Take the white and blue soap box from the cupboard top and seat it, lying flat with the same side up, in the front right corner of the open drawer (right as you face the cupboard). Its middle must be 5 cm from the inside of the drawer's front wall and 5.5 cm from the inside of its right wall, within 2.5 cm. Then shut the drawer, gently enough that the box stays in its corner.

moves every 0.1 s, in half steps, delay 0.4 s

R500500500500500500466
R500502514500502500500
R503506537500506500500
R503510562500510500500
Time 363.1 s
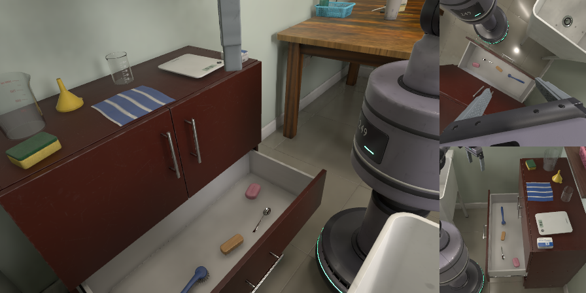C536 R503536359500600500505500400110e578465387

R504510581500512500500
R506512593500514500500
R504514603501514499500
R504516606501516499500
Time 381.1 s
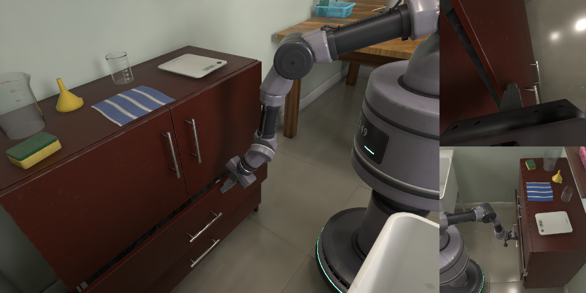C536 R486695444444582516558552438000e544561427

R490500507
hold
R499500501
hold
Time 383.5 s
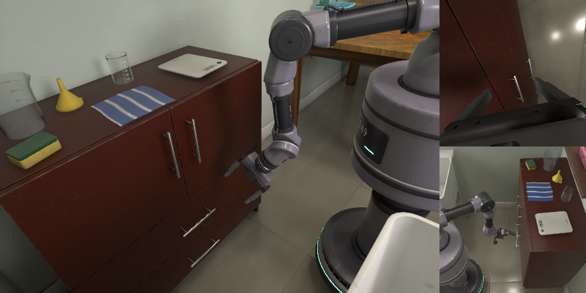C536 R501681431443580518557554438110e539546419

hold
hold
hold
hold
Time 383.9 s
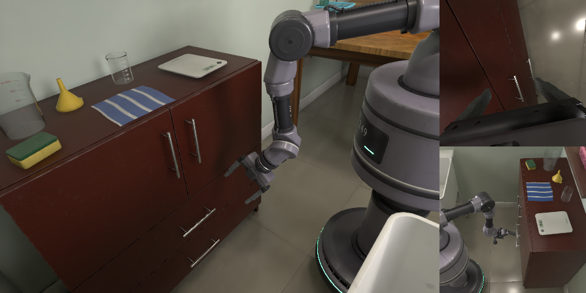C536 R501681431443580518557554438110e539546419

hold
hold
hold
hold
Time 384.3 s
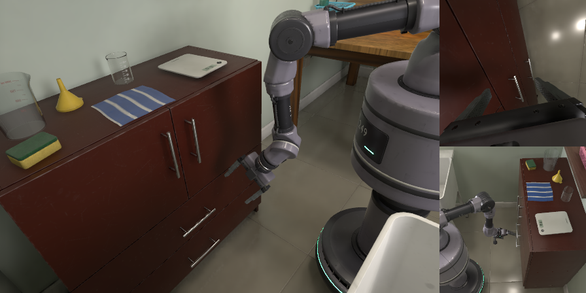C536 R501681431443580518557554438110e539546419

done
